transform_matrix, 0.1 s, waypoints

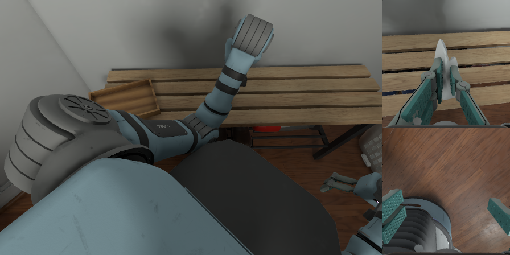R 455 -212 490, 0 0 -100, 0 -100 0, 120. L 518 277 669, 50 36 -79, 64 -76 7, 10. Camera 82 47 1078, 36 35 -86, 69 -72 -1
right matrix: 1.000 0.000 -0.002 0.455 0.000 -1.000 -0.002 -0.212 -0.002 0.002 -1.000 0.490; gripper: 0.120
left matrix: 0.578 0.644 0.501 0.518 0.541 -0.762 0.355 0.277 0.610 0.066 -0.789 0.669; gripper: 0.010

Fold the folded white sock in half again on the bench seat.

right matrix: 1.000 0.000 -0.001 0.454 0.000 -1.000 -0.001 -0.211 -0.001 0.001 -1.000 0.490
left matrix: 0.579 0.644 0.501 0.517 0.542 -0.762 0.353 0.278 0.609 0.067 -0.790 0.668; gripper: 0.006
